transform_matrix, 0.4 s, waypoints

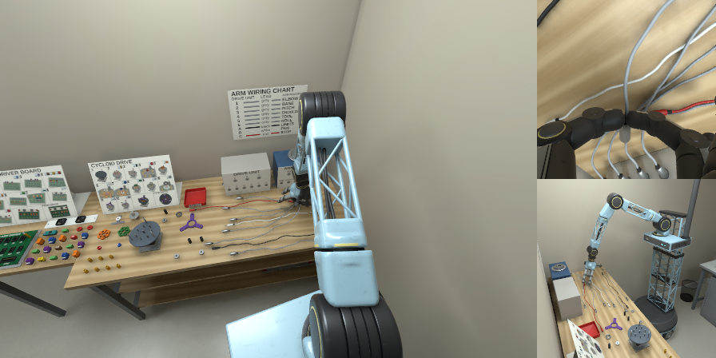R 715 -244 71, 9 -13 -99, 67 74 -4, 0, tips 0 -14 158, 30 117 163, 0 9 160, -30 117 163. Base. Camera 17 178 1075, 67 -22 -71, -31 -95 0
matrix: -0.734 0.673 0.089 0.715 0.662 0.738 -0.128 -0.244 -0.152 -0.036 -0.988 0.071; gripper: 0.000; thumb: 0.000 -0.014 0.158; index: 0.030 0.117 0.163; middle: 0.000 0.009 0.160; ring: -0.030 0.117 0.163
base: 0.000 0.000 0.000

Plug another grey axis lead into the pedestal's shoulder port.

matrix: -0.949 0.288 0.124 0.774 0.273 0.954 -0.124 -0.230 -0.154 -0.084 -0.984 0.064; thumb: 0.000 -0.012 0.156; middle: 0.000 0.004 0.157
